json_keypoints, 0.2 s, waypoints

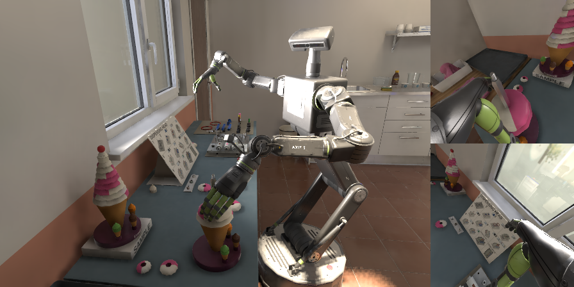R 474 -345 415, -1 18 -98, 100 10 1, 96, tips 15 -26 115, 21 119 116, 4 120 117, -13 120 113, -28 116 93. L 602 467 195, 26 -24 -94, -77 -64 -5, 96, tips 16 20 119, 21 -114 119, 4 -114 121, -13 -115 117, -28 -111 97. Base. Camera 732 1131 648, -18 -92 -35, -98 21 -4
{"right": {"points": [475.5, -366.8, 532.9, 416.8, -350.7, 414.3, 532.2, -339.4, 415.4], "thumb": [15.2, -25.7, 115.1], "index": [21.1, 118.9, 115.7], "middle": [4.1, 119.6, 117.1], "ring": [-12.6, 120.0, 113.4], "little": [-27.9, 115.9, 93.4]}, "left": {"points": [570.9, 495.7, 307.2, 557.1, 429.9, 192.2, 646.3, 503.9, 197.6], "thumb": [15.6, 19.9, 118.7], "index": [21.4, -114.3, 119.2], "middle": [4.0, -114.2, 121.0], "ring": [-12.6, -114.9, 117.3], "little": [-28.2, -111.4, 97.3]}, "base": [0.0, 0.0, 0.000]}

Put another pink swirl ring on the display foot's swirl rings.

{"right": {"points": [475.3, -367.0, 532.9, 416.9, -350.8, 414.3, 531.9, -339.6, 415.5], "thumb": [15.3, -25.7, 115.1], "index": [20.9, 119.4, 116.0], "middle": [3.9, 120.4, 116.7], "little": [-27.8, 116.1, 93.6]}, "left": {"points": [572.4, 495.2, 343.6, 554.5, 430.2, 228.6, 648.1, 498.6, 234.0], "thumb": [15.2, 20.2, 118.3], "index": [21.6, -114.5, 118.8], "middle": [4.0, -114.5, 120.7], "little": [-28.1, -111.6, 97.5]}, "base": [0.0, -0.1, 0.000]}
